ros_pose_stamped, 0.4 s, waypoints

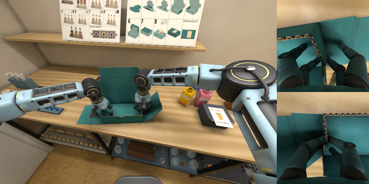R 476 -24 43, -1 1 -100, -4 100 1, 0, tips 18 2 127, 19 15 130, -19 24 131, -19 -24 131. L 466 203 19, 12 -1 -99, 11 99 1, 79, tips 18 48 132, 19 -47 131, -19 -7 130, -19 8 132. Base. Head 0 43. Camera 131 -1 498, 73 0 -68, 0 -100 0
right_pose: {position: {x: 0.4758, y: -0.0238, z: 0.0433}, orientation: {x: 0.019, y: -1.000, z: -0.003, w: 0.003}}
right_gripper: {position: 0.0000}
right_thumb: {thumb_x: 0.0181, thumb_y: 0.0025, thumb_z: 0.1272}
right_index: {index_x: 0.0186, index_y: 0.0155, index_z: 0.1296}
right_middle: {middle_x: -0.0186, middle_y: 0.0245, middle_z: 0.1312}
right_ring: {ring_x: -0.0186, ring_y: -0.0239, ring_z: 0.1313}
left_pose: {position: {x: 0.4657, y: 0.2033, z: 0.0192}, orientation: {x: 0.056, y: 0.997, z: -0.001, w: 0.061}}
left_gripper: {position: 0.0785}
left_thumb: {thumb_x: 0.0185, thumb_y: 0.0481, thumb_z: 0.1317}
left_index: {index_x: 0.0186, index_y: -0.0466, index_z: 0.1308}
left_middle: {middle_x: -0.0186, middle_y: -0.0067, middle_z: 0.1299}
left_ring: {ring_x: -0.0186, ring_y: 0.0080, ring_z: 0.1315}
base: {forward: 0.0000, left: 0.0000, turn_left: 0.000}
head: {pan: -0.002, tilt: 0.750}

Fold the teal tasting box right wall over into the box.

right_pose: {position: {x: 0.4786, y: -0.0219, z: 0.0426}, orientation: {x: 0.018, y: -1.000, z: -0.001, w: 0.001}}
right_thumb: {thumb_x: 0.0181, thumb_y: 0.0147, thumb_z: 0.1197}
right_index: {index_x: 0.0186, index_y: -0.0053, index_z: 0.1196}
right_middle: {middle_x: -0.0186, middle_y: 0.0241, middle_z: 0.1311}
right_ring: {ring_x: -0.0186, ring_y: -0.0243, ring_z: 0.1313}
left_pose: {position: {x: 0.4674, y: 0.2020, z: 0.0204}, orientation: {x: -0.011, y: 1.000, z: -0.002, w: 0.001}}
left_gripper: {position: 0.0738}
left_thumb: {thumb_x: 0.0191, thumb_y: 0.0443, thumb_z: 0.1299}
left_index: {index_x: 0.0186, index_y: -0.0447, index_z: 0.1322}
left_middle: {middle_x: -0.0186, middle_y: 0.0016, middle_z: 0.1265}
left_ring: {ring_x: -0.0186, ring_y: -0.0015, ring_z: 0.1278}
base: {forward: 0.0000, left: 0.0001, turn_left: 0.000}
